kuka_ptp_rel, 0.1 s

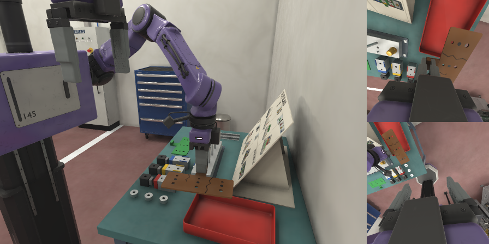R joints 145 23 60 83 99 117 -171, 478 -105 424, 0 0 -100, 0 -100 0, 94. L joints 127 6 28 82 -14 -64 63, 566 121 138, 0 0 -100, 22 -97 0, 11. Torso joints 798. Base. Camera 773 -366 468, -44 82 -35, 88 47 -2

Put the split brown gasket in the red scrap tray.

L: PTP_REL {A1 -2.89, A2 -0.86, A3 0.16, A4 -5.30, A5 1.09, A6 -2.23, A7 -1.07}
L: GRIP(0.0)
